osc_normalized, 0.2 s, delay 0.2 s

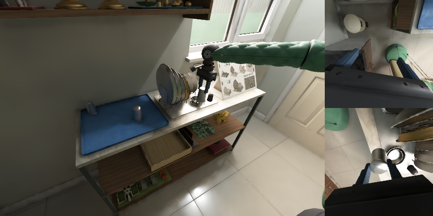R 762 -399 179, -2 0 -100, 97 22 -2, 46. L 444 529 310, 0 0 -100, 0 -100 0, 110. Base. Camera 143 -17 571, 77 -17 -62, -21 -98 0

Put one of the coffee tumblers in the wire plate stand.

[0.225, -0.196, -0.004, -0.011, 0.011, 0.010, 0.34, 0.000, -0.002, 0.001, 0.000, 0.000, 0.000, -1.00, 0.000, 0.000, 0.000]
